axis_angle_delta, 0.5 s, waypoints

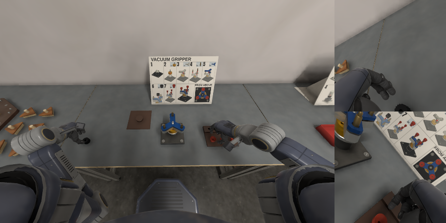R 354 -244 65, 0 0 -100, 92 39 0, 27, tips 15 18 124, 15 76 126, 6 44 74, -10 40 66, -22 39 59. L 352 433 65, 0 0 -100, -88 -47 0, 46, tips 15 -16 124, 24 -78 126, 6 -77 125, -10 -40 66, -21 -39 60. Base. Head 0 52. Camera 107 0 589, 61 0 -79, 0 -100 0

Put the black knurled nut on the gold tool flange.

right position: 0.0 0.0 0.0; gripper: 2.7; thumb: 0.0 0.0 0.0; index: 0.0 0.0 0.0; middle: 0.0 0.0 0.0; ring: 0.0 0.0 0.0; little: 0.0 0.0 0.0
left position: -0.1 0.8 -1.1; rotation: 0.16 0.03 0.99 2.8; gripper: 4.6; thumb: 0.0 0.0 0.0; index: 0.0 0.0 0.0; middle: 0.0 0.0 0.0; ring: 0.0 0.0 0.0; little: 0.0 0.1 0.0
base: 0.0 0.0 0.0
